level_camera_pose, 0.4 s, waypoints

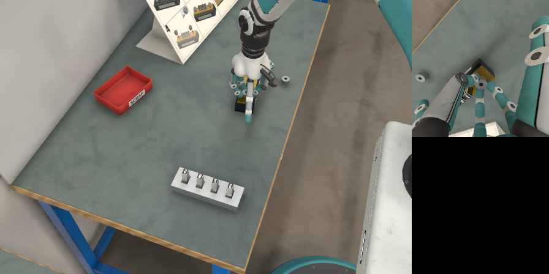R 119 860 822, -1 100 0, -93 -1 38, 21, tips 0 -13 148, 113 -36 129, 11 18 151, -14 17 151, -113 -37 129. Base. Camera 1783, 0 80 61, 100 0 0
R530715455499600500407499538021t500500500i500500500m500500500r500500500l500500500 B500500500

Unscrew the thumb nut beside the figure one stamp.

R530715456499600500409499458006t500515491i500499500m498494498r507495497
